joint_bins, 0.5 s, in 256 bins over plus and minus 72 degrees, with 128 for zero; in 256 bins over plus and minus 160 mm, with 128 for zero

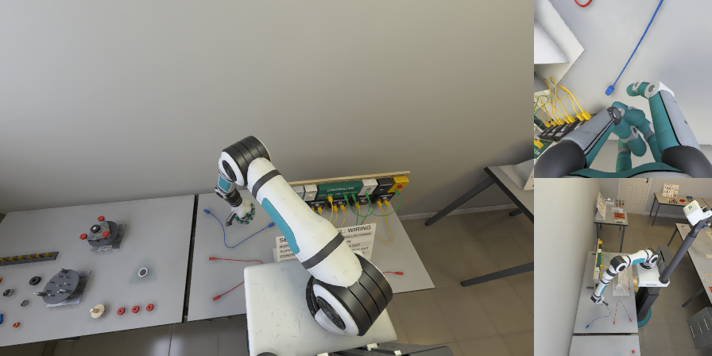R joints -30 70 86 -18 46 46, 487 188 901, -18 -36 -92, 98 -4 -18, 26, tips 0 32 91, 22 -7 147, -6 -6 129, -10 20 145, 18 4 106. Torso joints 937. Base. Camera 16 179 1874, 59 -9 -80, -14 -99 0

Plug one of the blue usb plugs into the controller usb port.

120 126 147 83 119 107 43 128 128 128 128 128 128 128 128 128 128 128 128 128 128 128 128 128 128 128
